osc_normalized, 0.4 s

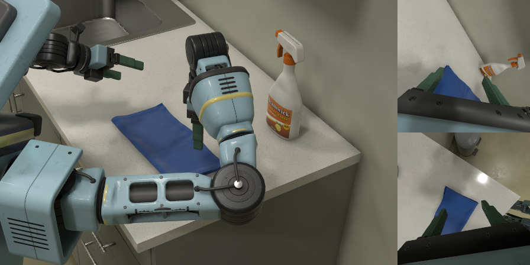R 397 -450 147, 1 0 -100, -100 4 -1, 80. L 577 -204 154, 58 -64 -50, -30 -74 60, 90. Camera -677 -712 1007, 76 19 -61, 26 -97 1

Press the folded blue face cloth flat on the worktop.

done
